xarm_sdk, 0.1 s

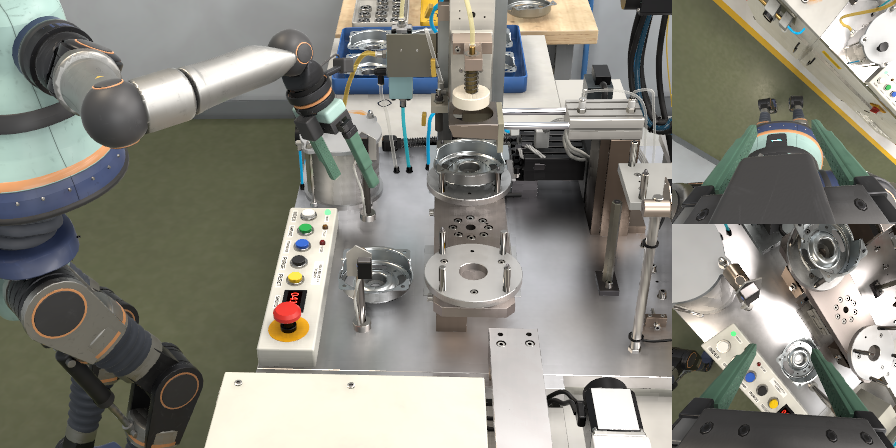R 315 -550 154, 28 -20 -94, 5 -97 23, 80. L 282 -39 382, 0 0 -100, 0 -100 0, 80. Camera -500 -1557 926, 51 66 -55, 77 -64 -5
right.set_servo_cartesian([315.2, -550.4, 154.0, 166.3, -15.3, 6.9])
right.set_gripper_position(850)
left.set_servo_cartesian([281.8, -39.2, 381.6, 179.9, 0.0, 0.0])
left.set_gripper_position(850)

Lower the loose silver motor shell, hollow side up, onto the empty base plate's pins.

right.set_servo_cartesian([314.7, -567.0, 134.9, 169.0, -19.0, -8.4])
left.set_servo_cartesian([281.9, -39.2, 381.5, 180.0, 0.0, 0.0])
